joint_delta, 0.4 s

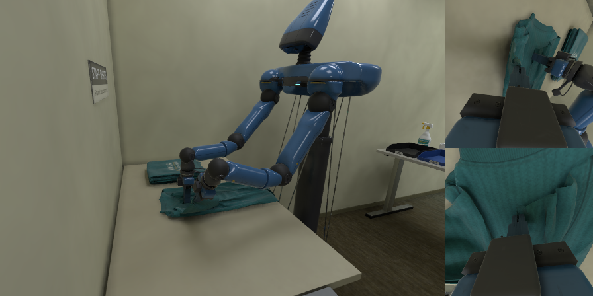R joints -21 43 49 4 -88 21, 645 22 19, 5 9 -99, 0 -100 -10, 2. L joints 12 30 81 40 -104 4, 631 190 113, 18 -60 -78, 0 -79 61, 2. Torso joints 616. Base. Camera 839 1029 571, -33 -90 -27, -94 34 3

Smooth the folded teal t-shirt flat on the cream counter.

R504494514512499496499 L500500499501500500498 B500500500
